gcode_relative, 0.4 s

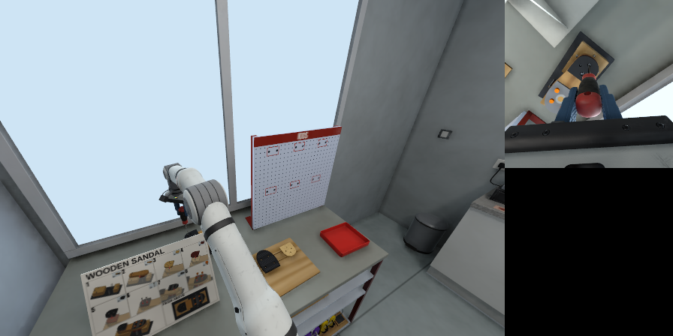R 746 146 285, 0 -1 -100, 58 82 0, 31. Base. Camera 7 112 843, 82 -38 -43, -42 -91 0

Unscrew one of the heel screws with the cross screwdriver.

G91 G1 X0.5 Y0.0 Z7.1 A0.1 B-0.2 C25.7 S21.5
